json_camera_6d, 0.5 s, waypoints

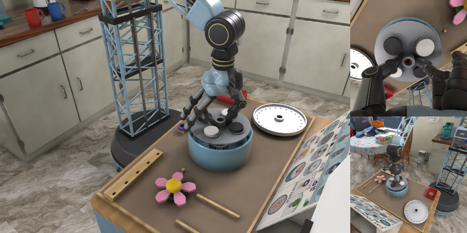R 139 4 892, 4 82 58, -99 13 -11, 31, tips 0 -29 176, 30 111 167, 0 25 178, -30 110 168. Camera 666, -4 -82 -58
{"arm": {"position": [0.139, 0.004, 0.892], "rotation": [0.165, 0.563, -0.810, -0.985, 0.129, -0.111], "gripper": 0.031, "thumb": [0.000, -0.029, 0.176], "index": [0.030, 0.111, 0.167], "middle": [0.000, 0.025, 0.178], "ring": [-0.030, 0.110, 0.168]}}

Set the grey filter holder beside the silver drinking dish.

{"arm": {"position": [0.138, -0.007, 0.885], "rotation": [0.165, 0.564, -0.809, -0.985, 0.129, -0.111], "gripper": 0.016, "thumb": [0.000, -0.027, 0.176], "index": [0.030, 0.112, 0.167], "middle": [0.000, 0.021, 0.177], "ring": [-0.030, 0.110, 0.168]}}
